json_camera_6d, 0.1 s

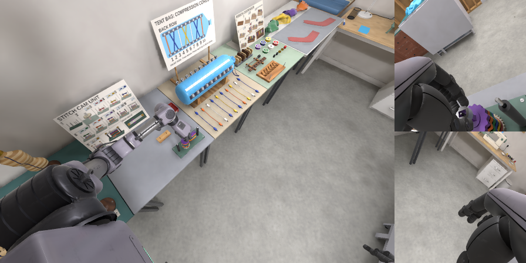R 509 413 445, 0 47 88, 71 -62 33, 96, tips 15 -12 123, 26 105 124, 5 106 125, -16 106 122, -40 102 103. L -79 39 874, 4 43 90, -87 -44 24, 15, tips 15 -32 125, 22 -62 125, 5 -62 126, -12 -43 56, -28 -40 51. Base. Head 45 62. Camera 916, 0 -47 -88
{"right": {"position": [0.509, 0.413, 0.445], "rotation": [-0.707, -0.625, 0.332, 0.708, -0.624, 0.331], "gripper": 0.096, "thumb": [0.015, -0.012, 0.123], "index": [0.026, 0.105, 0.124], "middle": [0.005, 0.106, 0.125], "ring": [-0.016, 0.106, 0.122], "little": [-0.040, 0.102, 0.103]}, "left": {"position": [-0.079, 0.039, 0.874], "rotation": [-0.497, 0.791, -0.357, -0.867, -0.435, 0.243], "gripper": 0.015, "thumb": [0.015, -0.032, 0.125], "index": [0.022, -0.062, 0.125], "middle": [0.005, -0.062, 0.126], "ring": [-0.012, -0.043, 0.056], "little": [-0.028, -0.040, 0.051]}, "base": [0.000, 0.000, 0.000], "head": [0.786, 1.083]}

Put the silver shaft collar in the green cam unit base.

{"right": {"position": [0.509, 0.413, 0.445], "rotation": [-0.707, -0.625, 0.332, 0.708, -0.624, 0.331], "gripper": 0.096, "thumb": [0.015, -0.012, 0.123], "index": [0.026, 0.105, 0.124], "middle": [0.005, 0.106, 0.125], "ring": [-0.016, 0.106, 0.122], "little": [-0.040, 0.102, 0.103]}, "left": {"position": [-0.078, 0.041, 0.880], "rotation": [-0.497, 0.791, -0.357, -0.867, -0.436, 0.242], "gripper": 0.000, "thumb": [0.015, -0.043, 0.122], "index": [0.022, -0.059, 0.124], "middle": [0.005, -0.055, 0.123], "ring": [-0.012, -0.043, 0.056], "little": [-0.027, -0.040, 0.051]}, "base": [0.000, 0.000, 0.000], "head": [0.788, 1.080]}
